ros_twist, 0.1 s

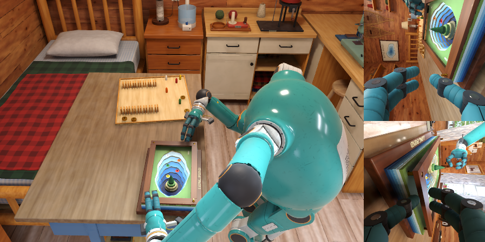R 367 116 918, -6 95 -32, -4 31 95, 13, tips 0 -16 146, 12 14 146, -12 14 146. L 324 470 965, 58 -79 -20, -12 16 -98, 15, tips 0 17 145, 12 -16 147, -12 -16 147. Base. Camera -21 974 1765, 34 -71 -62, -90 -43 0

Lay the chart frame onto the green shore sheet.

right_twist: {linear: {x: 0.016, y: -0.045, z: 0.010}, angular: {x: 0.00, y: 0.00, z: 0.00}}
right_gripper: {position: 0.013}
right_thumb: {thumb_x: 0.000, thumb_y: 0.000, thumb_z: 0.000}
right_index: {index_x: 0.000, index_y: 0.000, index_z: 0.000}
right_middle: {middle_x: 0.000, middle_y: 0.000, middle_z: 0.000}
left_twist: {linear: {x: -0.006, y: -0.002, z: 0.002}, angular: {x: 0.00, y: 0.00, z: 0.00}}
left_gripper: {position: 0.015}
left_thumb: {thumb_x: 0.000, thumb_y: 0.000, thumb_z: 0.000}
left_index: {index_x: 0.000, index_y: 0.000, index_z: 0.000}
left_middle: {middle_x: 0.000, middle_y: 0.000, middle_z: 0.000}
cmd_vel: {linear: {x: 0.000, y: 0.000}, angular: {z: 0.00}}
